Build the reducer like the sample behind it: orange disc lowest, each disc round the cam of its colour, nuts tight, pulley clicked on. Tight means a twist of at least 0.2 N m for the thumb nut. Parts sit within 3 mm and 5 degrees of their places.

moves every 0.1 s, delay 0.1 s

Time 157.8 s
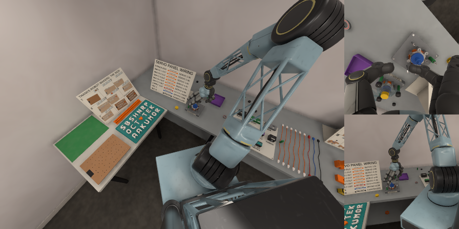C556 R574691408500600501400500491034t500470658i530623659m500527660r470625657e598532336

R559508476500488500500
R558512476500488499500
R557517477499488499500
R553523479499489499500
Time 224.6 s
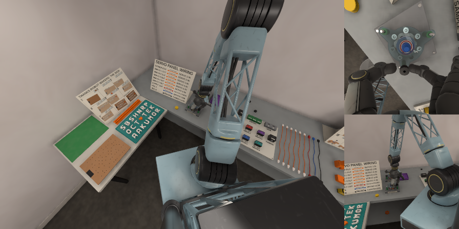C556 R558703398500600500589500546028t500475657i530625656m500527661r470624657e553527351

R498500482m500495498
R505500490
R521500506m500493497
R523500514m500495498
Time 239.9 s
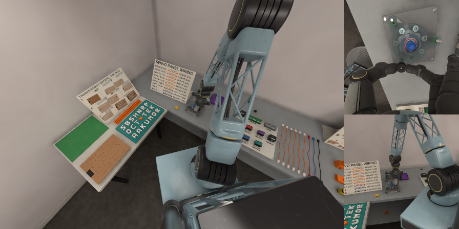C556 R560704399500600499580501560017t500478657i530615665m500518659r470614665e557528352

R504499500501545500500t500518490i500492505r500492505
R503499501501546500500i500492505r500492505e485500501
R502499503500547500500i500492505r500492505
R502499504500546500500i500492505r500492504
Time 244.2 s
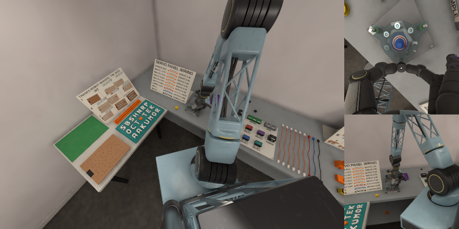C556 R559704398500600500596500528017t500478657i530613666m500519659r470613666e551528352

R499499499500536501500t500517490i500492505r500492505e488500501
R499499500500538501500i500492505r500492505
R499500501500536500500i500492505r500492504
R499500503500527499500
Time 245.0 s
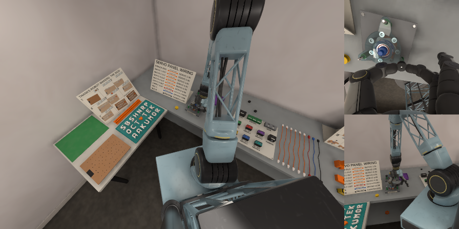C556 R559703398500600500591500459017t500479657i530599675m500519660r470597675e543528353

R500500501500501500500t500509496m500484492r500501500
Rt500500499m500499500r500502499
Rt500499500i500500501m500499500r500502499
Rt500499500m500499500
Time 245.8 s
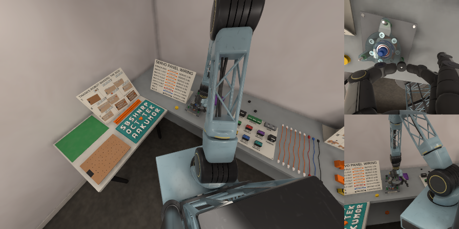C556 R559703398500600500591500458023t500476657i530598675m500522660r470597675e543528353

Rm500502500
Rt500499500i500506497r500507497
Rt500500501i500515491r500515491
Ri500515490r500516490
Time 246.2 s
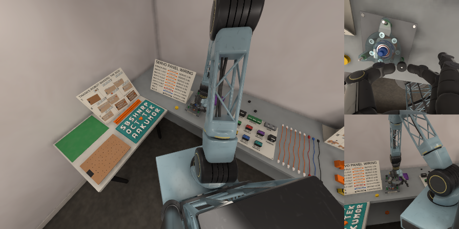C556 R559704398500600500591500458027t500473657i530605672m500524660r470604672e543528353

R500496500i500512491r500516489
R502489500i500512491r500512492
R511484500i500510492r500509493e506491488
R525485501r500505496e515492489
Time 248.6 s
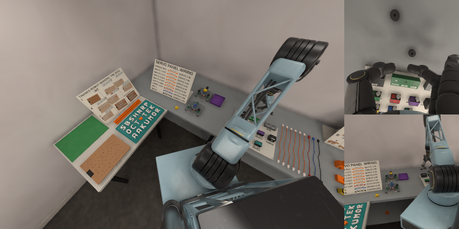C556 R689705405499600499592501460027t500473658i530619662m500524660r470625657e616562353

R518514501
R506506501
R501501500
hold
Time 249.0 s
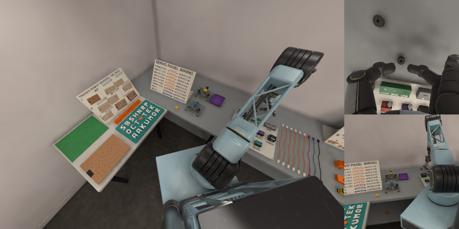C556 R694709405499600500592500460027t500473658i530619662m500524660r470625657e620567353

hold
hold
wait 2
R499506500
R498512499
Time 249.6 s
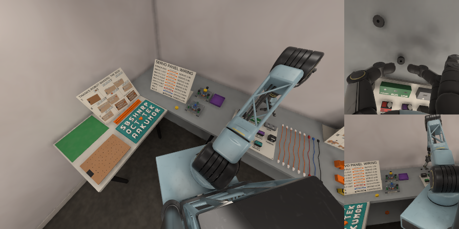C556 R694709405500600500592500460027t500473658i530619662m500524660r470625657e620567353

R499514500
R500512500
R499510499
R499506500
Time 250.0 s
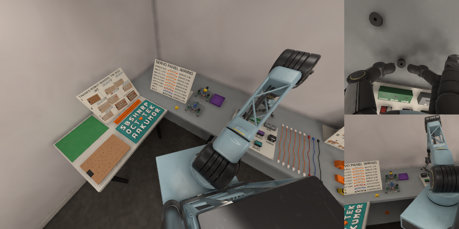C556 R693715405500600500592500460027t500473658i530619662m500524660r470625657e621570354

R500502500
hold
hold
hold
Rt500504500m500497500
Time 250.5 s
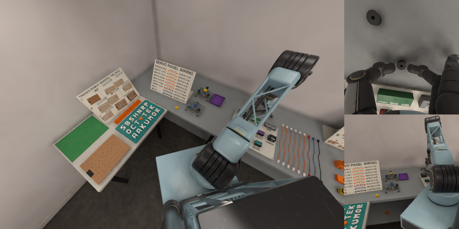C556 R693716405500600500592500460027t500473658i530619662m500524660r470625657e621571355

Rt500505500m500495500
Rt500505500m500495500
Rt500504500m500495500
Rt500503500m500496500
Rt500499500m500499500
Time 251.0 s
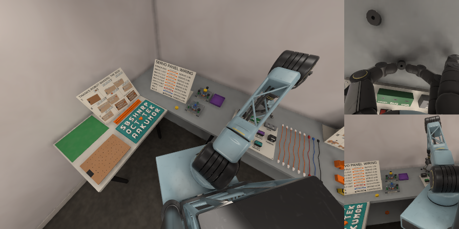C556 R693716405500600500592500460017t500478658i530619662m500519660r470625657e621571355

Rt500500499i500505496m500496498r500498502
Rt500502498i500501499m500493496r500493506
Rt500505497i500496503m500491495r500493506
Ri500493506r500492506
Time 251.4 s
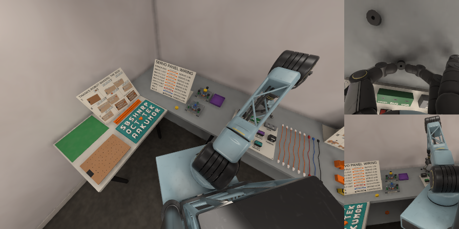C556 R693716405500600500592500460016t500477658i530619662m500517660r470621660e621571355

R495495501t500507497i500494505m500491496r500492506
R486487502i500496503r500492506
R471481504501499499500i500496503m500490496r500492505
R455479506500498500500r500492505
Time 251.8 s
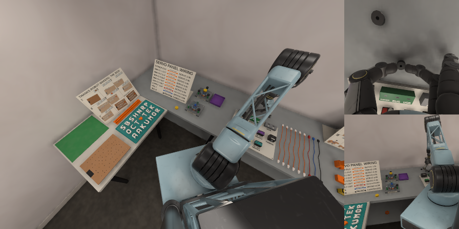C556 R689712406500600500592500460016t500478658i530610669m500518660r470612667e616564354

R444480508500497500500i500498501r500492505
R440483509500497500500r500492505
R438485509499497501500r500492504
R437486509499497501500i500497502e465475501
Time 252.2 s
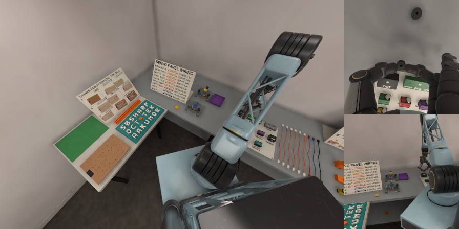C556 R665704409501600501593500464016t500478658i530607670m500517660r470602673e601550355

R437487510499497500500i500496502r500496502e465476500
R437488509499497501500r500496501e465479501
R437490509500497501500
R437491509500497501500i500496502
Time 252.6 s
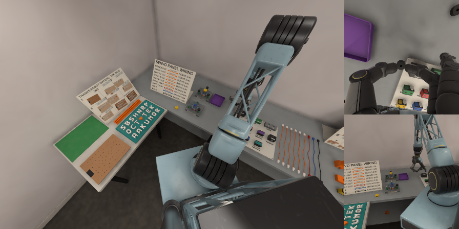C556 R638699413501600500595500468016t500478658i530603673m500517660r470595676e585540355

R437490509
R437492509499498501500i500495502
R437493510499497500500
R437494510500497500500i500497501
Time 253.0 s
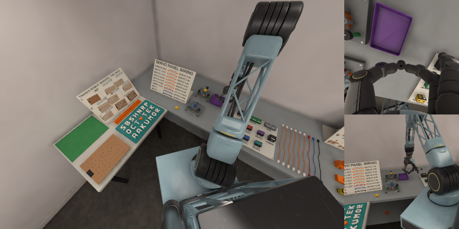C556 R610695417500600500596500471016t500478658i530598675m500517660r470594676e568534355

R436495509500497501500i500497501
R437496509500497501500e470494499
R437499510500497500500e470496500
R438502509499497501500
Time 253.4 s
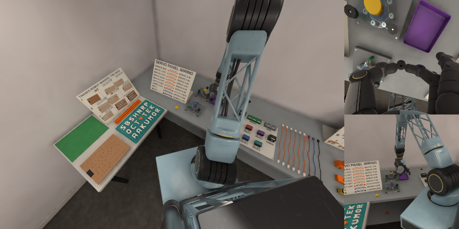C556 R582693421501600501597500476016t500478658i530595676m500517660r470594676e553531355

R448506507499497501500
R463510505
R479510503
R492506502
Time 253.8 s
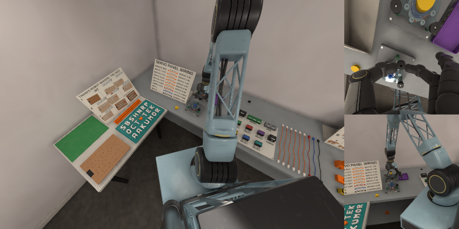C556 R562696424500600500598500479016t500478658i530595676m500517660r470594676e544533358

hold
hold
hold
hold
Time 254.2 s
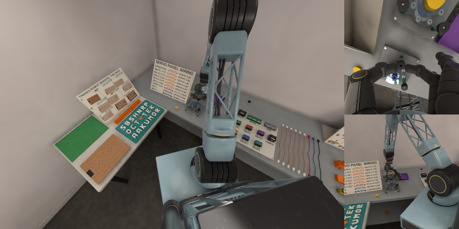C556 R561697424500600500598500479016t500478658i530595676m500517660r470594676e544533358

R500501498
R500503496
R500504496
R500505497
R499505499
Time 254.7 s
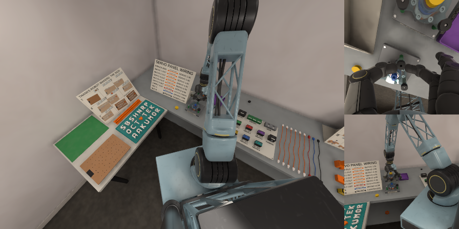C556 R561698423500600500598500479016t500478658i530595676m500518660r470594676e545533358

R500506500
R500504501
hold
hold
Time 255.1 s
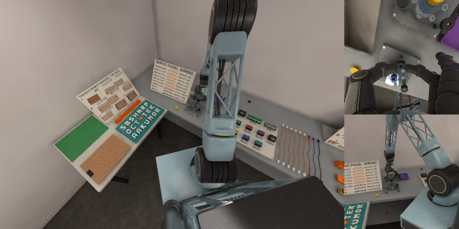C556 R561700423500600500598500479016t500478658i530595676m500517660r470594676e545534359

R500502500
R500503500
hold
hold
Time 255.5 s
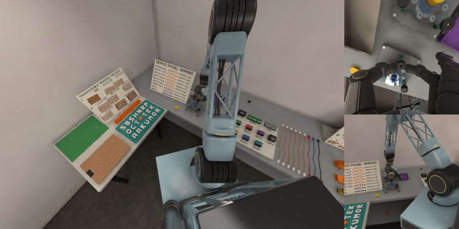C556 R561700423500600500598500479016t500478658i530595676m500518660r470594676e545535360

hold
Rt500504498m500494498
Rt500500501m500499500
Rt500499500m500501500
hold
Rt500498500m500502500
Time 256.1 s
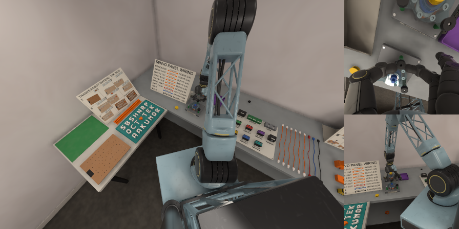C556 R561701423500600500598500479018t500477658i530595676m500518660r470594676e545535360

Rt500498500i500502499m500503500r500502499
Rt500495500i500504498m500506500r500504498
Rt500497500i500514492r500516492
Ri500520488m500503500r500520489
Ri500519488r500516490
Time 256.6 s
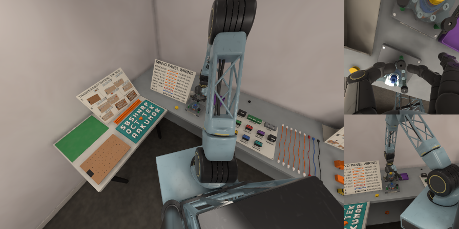C556 R561701423500600500598500479027t500474658i530608669m500524660r470608669e545535360

Rt500501500i500515490r500514490
Rt500501500r500510493
R500501502501499500500i500505496r500507494
R501504506i500502498r500503497
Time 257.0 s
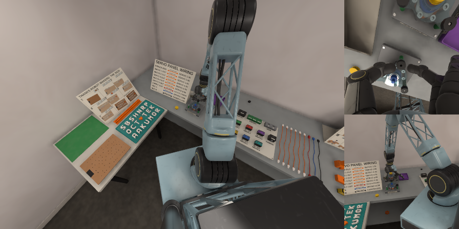C556 R561701423500600500598500479026t500474658i530623658m500524660r470622659e545535360

R502505509r500502498
R502505511i500502498
R496504509i500504497
R487502507
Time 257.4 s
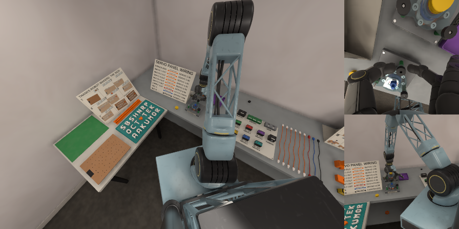C556 R561703427500600500598500480026t500474658i530623659m500524660r470625657e545538363

R487501501i500502498
R498500492
R504500485m500497499
R500500481m500496499
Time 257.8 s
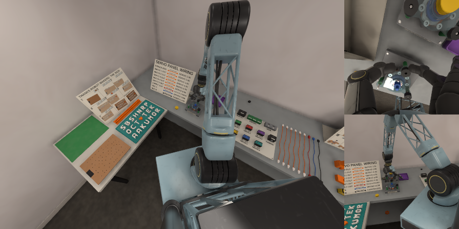C556 R559703425500600501598500480029t500474658i530625657m500527661r470625657e543537362

R494500483m500495499
R488500488m500494498
R498500490
R520500491m500493497
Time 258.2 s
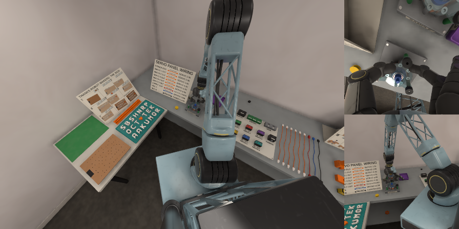C556 R557703420500600501598500480027t500474658i530625657m500524661r470625657e543535360

R526500496
R511500505m500501500
R498500513t500501499m500503501
R500500518
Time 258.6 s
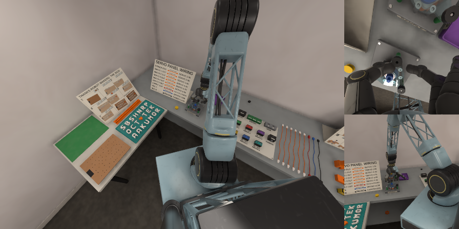C556 R563703421500600501598500480026t500473659i530625657m500522659r470625657e547535361

R507500517t500502499
R513499513
R504499510t500505498
R482500508t500507497
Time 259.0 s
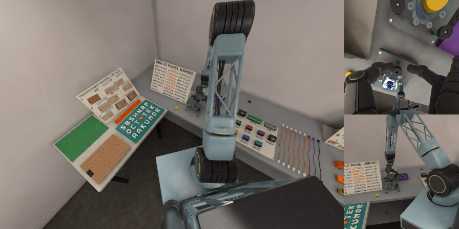C556 R564703427500600501598500480029t500471659i530625657m500523660r470625657e546538363

R474500503
R489500495t500501500
R502500487t500499501
R501501482m500496499e506493493
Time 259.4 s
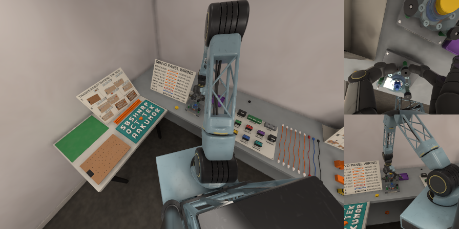C556 R559703426500600501598500480027t500476657i530625657m500526661r470625657e543537362

R493500483m500496499
R488500487t500499500m500495499
R498500490m500494499
R520500492m500494498
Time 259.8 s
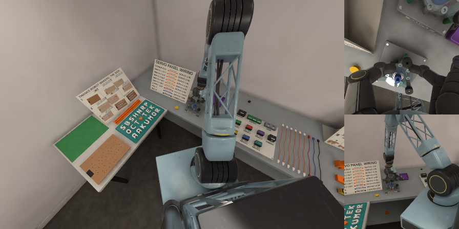C556 R557703420500600501598500480026t500475658i530625657m500524661r470625657e544535360

R526500496
R510500505m500501500
R498499513
R500500518m500502501
